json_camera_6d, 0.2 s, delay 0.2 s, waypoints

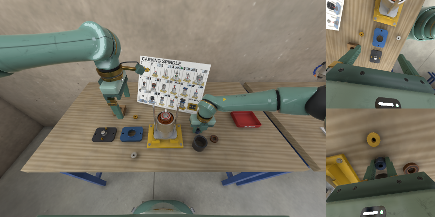R 191 124 606, 0 67 74, 100 0 0, 27. L -153 -18 421, 0 67 74, 1 74 -67, 106. Base. Head 0 48. Camera 547, 0 -67 -74
{"right": {"position": [0.191, 0.124, 0.606], "rotation": [-0.002, -0.743, 0.669, 1.000, 0.000, 0.003], "gripper": 0.027}, "left": {"position": [-0.153, -0.018, 0.421], "rotation": [1.000, -0.010, 0.003, 0.010, 0.743, -0.670], "gripper": 0.106}, "base": [0.000, 0.000, 0.000], "head": [0.001, 0.839]}

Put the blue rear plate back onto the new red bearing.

{"right": {"position": [0.191, 0.124, 0.606], "rotation": [0.006, -0.741, 0.672, 1.000, 0.007, -0.001], "gripper": 0.000}, "left": {"position": [-0.163, 0.049, 0.496], "rotation": [1.000, -0.010, 0.005, 0.011, 0.741, -0.671], "gripper": 0.106}, "base": [0.000, 0.000, 0.000], "head": [-0.003, 0.838]}
